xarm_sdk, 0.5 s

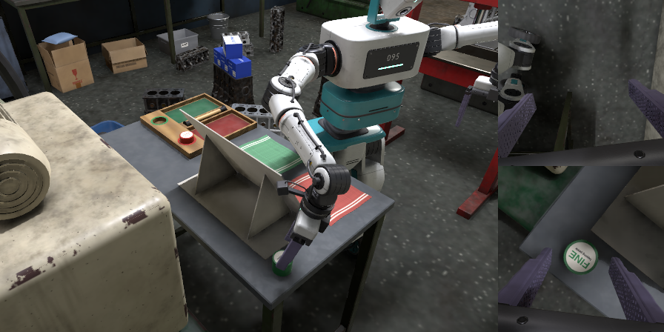R 511 -552 72, -21 -23 -95, -75 66 0, 79. L 361 242 147, 0 0 -100, 89 45 0, 128. Base. Camera 1063 -892 816, -73 32 -60, 39 92 0
right.set_servo_cartesian([511.4, -552.3, 72.0, 179.8, -18.0, -130.9])
right.set_gripper_position(526)
left.set_servo_cartesian([360.8, 242.4, 147.4, 180.0, 0.1, 116.9])
left.set_gripper_position(850)
base.move(0.0, 0.0, 0.0)

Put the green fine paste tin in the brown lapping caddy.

right.set_servo_cartesian([508.6, -555.9, 43.1, 179.8, -18.0, -131.0])
left.set_servo_cartesian([360.7, 242.4, 147.4, 179.9, 0.1, 116.8])
